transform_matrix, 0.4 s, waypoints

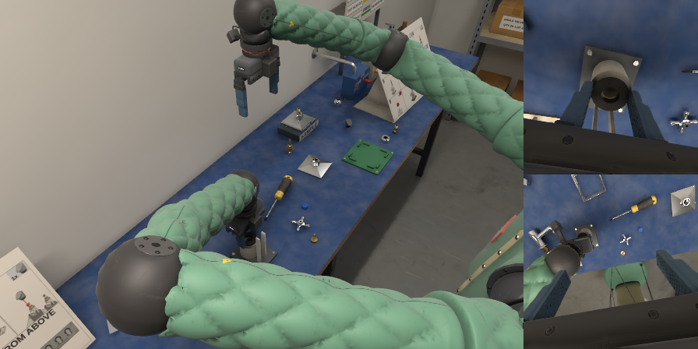R 740 8 447, 0 0 -100, 0 -100 0, 110. L 702 133 75, 1 -5 -100, 0 -100 5, 45. Base. Camera 232 652 965, 45 -57 -68, -80 -60 -3
right matrix: 1.000 0.000 -0.002 0.740 0.000 -1.000 -0.003 0.008 -0.002 0.003 -1.000 0.447; gripper: 0.110
left matrix: 1.000 -0.005 0.010 0.702 -0.004 -0.999 -0.052 0.133 0.010 0.052 -0.999 0.075; gripper: 0.045
base: 0.000 0.000 0.000

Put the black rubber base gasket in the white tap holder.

left matrix: 1.000 -0.005 0.010 0.702 -0.005 -0.999 -0.052 0.134 0.011 0.052 -0.999 0.072; gripper: 0.042
